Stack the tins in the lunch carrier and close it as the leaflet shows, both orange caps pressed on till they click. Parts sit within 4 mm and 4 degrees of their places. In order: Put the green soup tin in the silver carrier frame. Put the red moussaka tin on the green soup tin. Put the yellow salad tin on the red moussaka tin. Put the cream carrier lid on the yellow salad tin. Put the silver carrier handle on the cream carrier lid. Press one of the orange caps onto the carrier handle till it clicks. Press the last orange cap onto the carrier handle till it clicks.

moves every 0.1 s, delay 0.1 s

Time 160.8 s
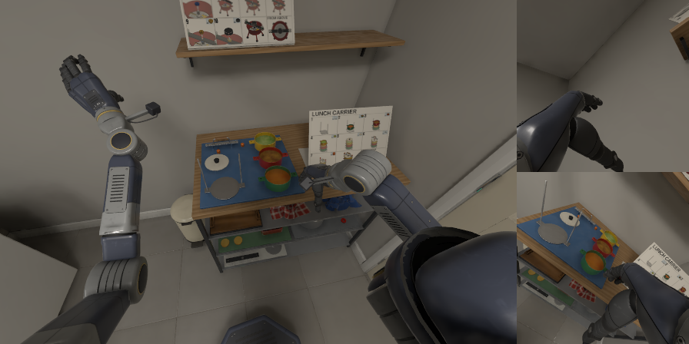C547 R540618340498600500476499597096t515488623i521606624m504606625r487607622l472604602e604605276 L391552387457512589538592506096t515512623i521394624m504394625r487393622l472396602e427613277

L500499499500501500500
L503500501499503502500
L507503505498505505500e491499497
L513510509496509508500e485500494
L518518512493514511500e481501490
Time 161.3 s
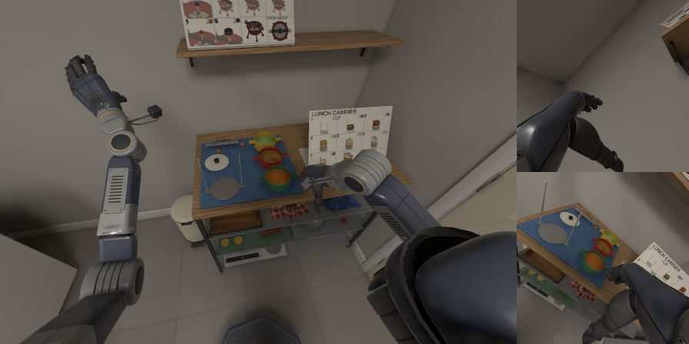C547 R540618340498600500476499597096t515488623i521606624m504606625r487607622l472604602e604605276 L394553390461512591534594502096t515512623i521394624m504394625r487393622l472396602e425613276

L523530514489517512500e478501487
L525543513485519513500e476500484
L525559509482521512500e474501481
L523573502478522511500e474501478
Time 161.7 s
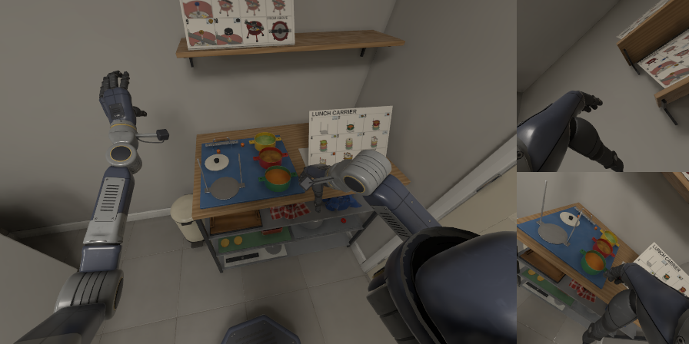C547 R540618340498600500476499597096t515488623i521606624m504606625r487607622l472604602e604605276 L403566396480522595516597481096t515512623i521394624m504394625r487393622l472396602e416613271

L519583493475521508500e476500477
L514586483474519506500e478500477
L510586475474517504500e481500478
L506578470475515502500e484499480
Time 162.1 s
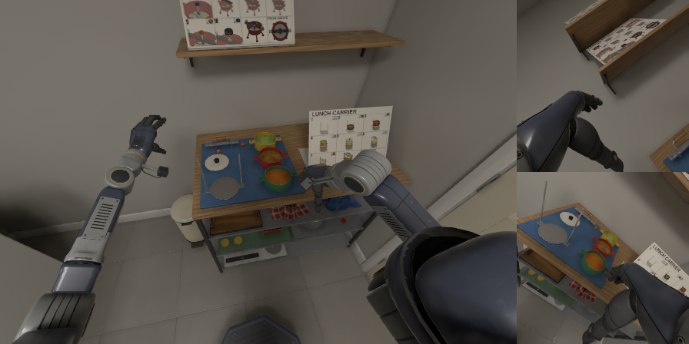C547 R540618340498600500476499597096t515488623i521606624m504606625r487607622l472604602e604605276 L414607392505557582490582443096t515512623i521394624m504394625r487393622l472396602e406614261

R500499499 L503565470478511500500e487499484
L502549474483507500500e491499488
L501531482489505500500e494498493
L500513491
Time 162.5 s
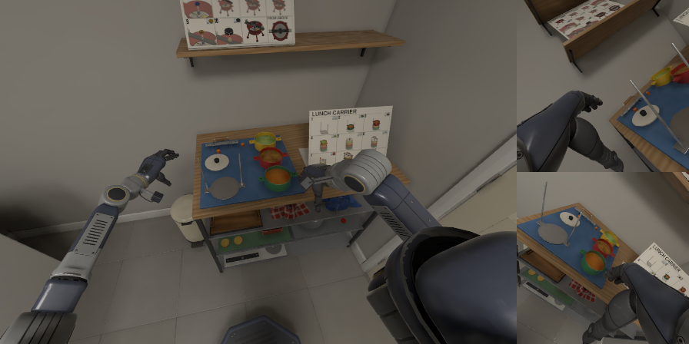C546 R540618340498600500476499597096t515488623i521606624m504606625r487607622l472604602e604605276 L416634380515578560480562424096t515512623i521394624m504394625r487393622l472396602e401614253

L500502497498501500500
hold
hold
hold
